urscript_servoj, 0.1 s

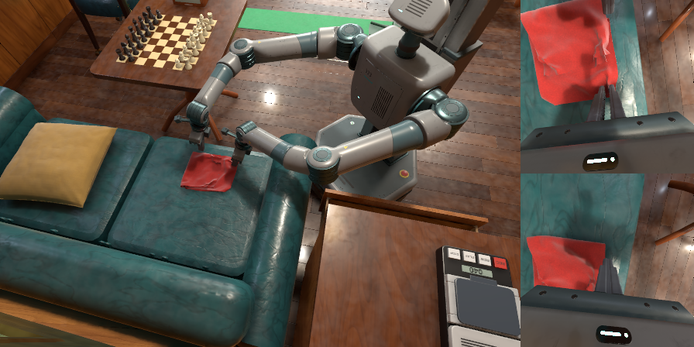R joints 82 38 -87 71 -105 84 80, 756 -355 498, 12 -12 -99, -71 -70 0, 0. L joints 86 -8 -105 68 81 -60 35, 657 -220 466, 22 -22 -95, -71 -71 0, 11. Torso joints 318. Camera 885 471 1604, -22 -44 -87, -85 52 -5
servoj([1.4253, 0.6670, -1.5175, 1.2468, -1.8410, 1.4642, 1.3881]) # right
rq_move(255) # right
servoj([1.5051, -0.1408, -1.8244, 1.1869, 1.4096, -1.0515, 0.6185]) # left
rq_move(234) # left
set_torso([0.318])

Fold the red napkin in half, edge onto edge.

servoj([1.5025, -0.1414, -1.8263, 1.1847, 1.4090, -1.0511, 0.6174]) # left
